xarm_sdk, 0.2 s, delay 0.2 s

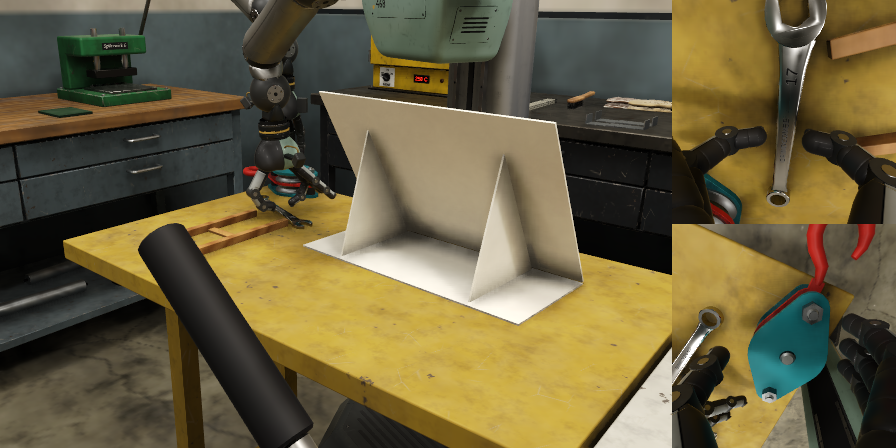R 308 -178 940, 0 0 -100, -67 -74 0, 99, tips 0 -59 145, 23 58 147, 0 58 147, -23 58 147. L 376 -23 873, -9 0 -100, 100 4 -9, 28, tips 0 24 129, 23 -102 129, 0 -22 131, -23 -103 129. Base. Camera 864 1139 1263, -44 -84 -32, -89 46 0
right.set_servo_cartesian([307.7, -177.7, 939.7, 180.0, 0.2, -42.3])
right.set_gripper_position(670)
right.move_thumb(0.0, -59.5, 145.4)
right.move_index(23.0, 57.6, 146.9)
right.move_middle(0.0, 57.7, 146.9)
right.move_ring(-23.0, 57.9, 147.0)
left.set_servo_cartesian([376.2, -22.6, 873.2, -175.0, 0.0, 92.4])
left.set_gripper_position(188)
left.move_thumb(0.0, 23.9, 128.7)
left.move_index(23.0, -102.4, 129.5)
left.move_middle(0.0, -21.7, 130.9)
left.move_ring(-23.0, -103.1, 128.8)
base.move(0.0, 0.0, 0.0)

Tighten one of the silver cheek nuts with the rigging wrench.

right.set_gripper_position(672)
right.move_thumb(0.0, -59.8, 145.3)
right.move_index(23.0, 58.0, 146.8)
right.move_middle(0.0, 58.1, 146.9)
right.move_ring(-23.0, 58.2, 147.0)
left.set_servo_cartesian([375.6, -22.7, 869.5, -175.1, 0.1, 92.4])
left.set_gripper_position(189)
left.move_thumb(0.0, 24.6, 128.9)
left.move_index(23.0, -102.7, 129.3)
left.move_middle(0.0, -21.6, 131.0)
left.move_ring(-23.0, -102.6, 129.3)
